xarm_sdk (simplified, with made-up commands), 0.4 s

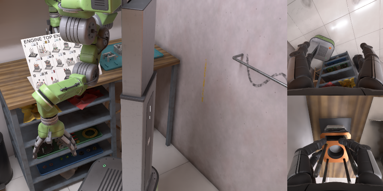R 576 -493 952, 0 0 -100, -77 64 0, 29, tips 18 -29 145, 18 16 142, -18 41 147, -18 -39 147. L 95 469 924, 0 0 -100, 93 37 0, 126, tips 18 74 147, 18 -74 147, -18 -74 147, -18 74 147. Base. Camera -445 1278 1782, 20 -82 -54, -97 -25 2
right.set_servo_cartesian([576.4, -493.3, 951.6, 180.0, -0.1, -129.9])
right.set_gripper_position(198)
right.move_thumb(18.5, -29.1, 145.1)
right.move_index(18.4, 16.3, 141.9)
right.move_middle(-18.4, 41.3, 146.8)
right.move_ring(-18.4, -38.9, 146.7)
left.set_servo_cartesian([95.5, 468.8, 923.9, 179.9, 0.1, 111.8])
left.set_gripper_position(850)
left.move_thumb(18.4, 74.0, 146.6)
left.move_index(18.4, -74.1, 146.5)
left.move_middle(-18.4, -74.1, 146.5)
left.move_ring(-18.4, 74.1, 146.5)
base.move(0.0, 0.0, 0.0)

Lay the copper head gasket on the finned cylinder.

right.set_servo_cartesian([575.7, -492.7, 943.9, 180.2, 0.1, -129.9])
right.set_gripper_position(252)
right.move_thumb(18.5, -29.0, 145.6)
right.move_index(18.4, 24.7, 145.0)
right.move_middle(-18.4, 25.7, 144.7)
right.move_ring(-18.4, -24.7, 144.6)
left.set_servo_cartesian([95.9, 468.3, 924.2, 179.8, 0.1, 111.8])
base.move(-0.1, 0.0, 0.0)
